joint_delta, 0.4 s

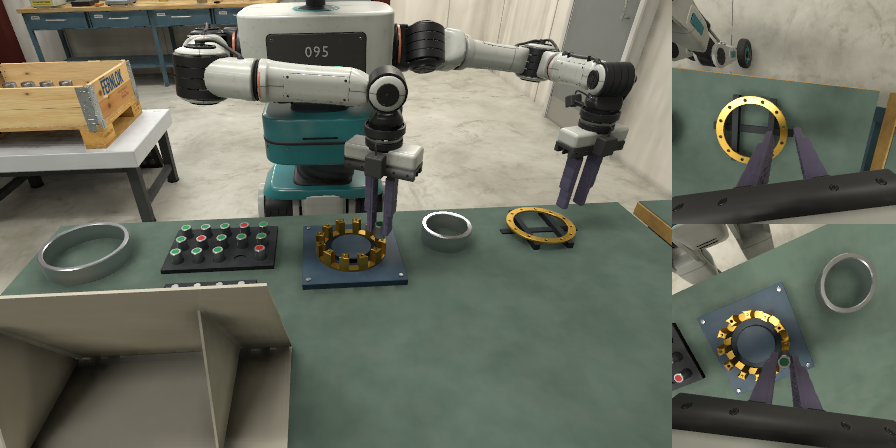R joints 95 -7 -94 79 -84 87 -66, 396 113 954, 0 -1 -100, 48 88 -1, 21. L joints 122 110 -116 111 82 -97 19, 277 546 927, 0 0 -100, -28 96 0, 34. Torso joints 382. Base. Camera 1078 24 1405, -84 1 -55, 2 100 -2

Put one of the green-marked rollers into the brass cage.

R483494485493485482499479 L500500500500500500500500
